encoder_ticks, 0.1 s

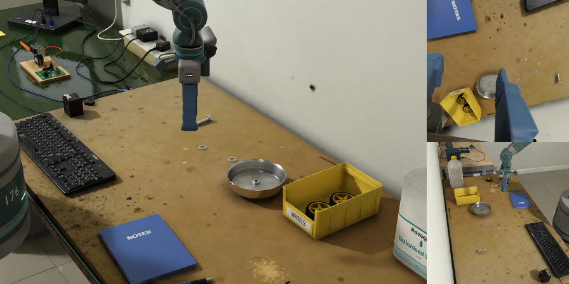R joints -21 32 103 4 46 6, 535 206 230, -2 5 -100, -21 98 5, 90. Torso joints 230. Camera 890 -1243 975, -18 86 -49, 98 20 0
1810,2408,3216,2094,2570,2115,90,230

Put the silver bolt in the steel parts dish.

1758,2447,3171,2124,2575,2101,90,230
